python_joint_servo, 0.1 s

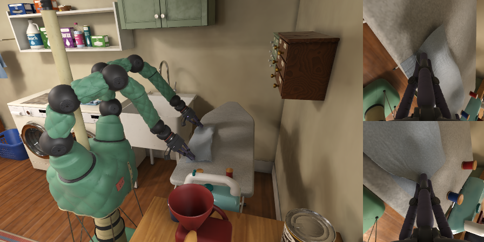R joints -47 35 42 92 -112 41 49, 481 180 899, 70 9 -71, 70 10 71, 6. L joints 54 -15 72 74 81 21 -36, 447 547 899, 68 10 -73, 72 11 69, 5. Torso joints 230. Camera 737 -728 1544, -29 86 -42, 95 30 -5
right.servo_j([-0.812, 0.617, 0.738, 1.604, -1.949, 0.723, 0.847])
right.gripper.move(0.006)
left.servo_j([0.939, -0.270, 1.257, 1.284, 1.419, 0.358, -0.621])
left.gripper.move(0.005)
torso.move(0.230)

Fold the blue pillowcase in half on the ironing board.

right.servo_j([-0.811, 0.629, 0.739, 1.599, -1.946, 0.711, 0.844])
right.gripper.move(0.000)
left.servo_j([0.958, -0.277, 1.293, 1.270, 1.437, 0.369, -0.652])
left.gripper.move(0.000)
